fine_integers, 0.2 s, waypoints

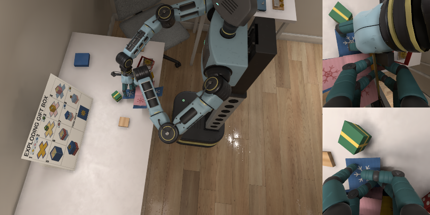R 497 109 844, -8 25 -97, 0 -97 -25, 16, tips 18 -50 131, 19 -18 102, -19 9 132, -19 -6 128. L 436 89 930, 14 -33 -93, -3 -94 33, 0, tips 18 4 128, 19 -7 129, -19 -5 130, -19 7 129. Base. Camera 270 706 2118, 2 -37 -93, -99 -12 2
49685,10852,84406,-28875,-199,1217,1572,1825,-4957,13091,1857,-1765,10248,-1857,904,13188,-1857,-557,12839,43603,8945,92964,27992,-151,1979,0,1784,421,12766,1857,-686,12944,-1857,-456,13039,-1857,658,12904,0,0,0

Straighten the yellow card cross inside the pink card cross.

49558,11244,83623,-28995,-103,1032,1536,1856,-4873,13123,1857,-1778,10228,-1857,208,13144,-1857,-752,13040,43636,8835,92897,27875,-340,2070,0,1750,-1061,11875,1957,2371,10828,-1757,2724,10850,-1757,-3166,9295,-5,2,-1
